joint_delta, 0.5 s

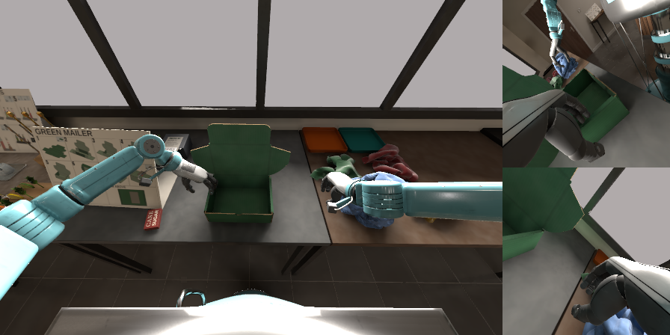R joints 90 63 -121 130 18 -61 95, 420 -256 967, 9 0 -100, 100 -1 9, 32, tips 15 23 124, 21 70 125, 4 70 125. L joints 50 42 -55 88 92 -70 -62, 455 179 945, 1 -2 -100, 2 100 -2, 52, tips 15 -13 125, 21 -81 126, 4 -79 125. Torso joints 399. Base. Head 0 49. Camera 117 0 1453, 66 0 -75, 0 -100 0

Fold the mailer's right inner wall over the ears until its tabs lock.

R500500500501500500500499t500500501i500499500m500500500 L498494492488489500498501t500500500i500501499m500498501 B500500500 E501500
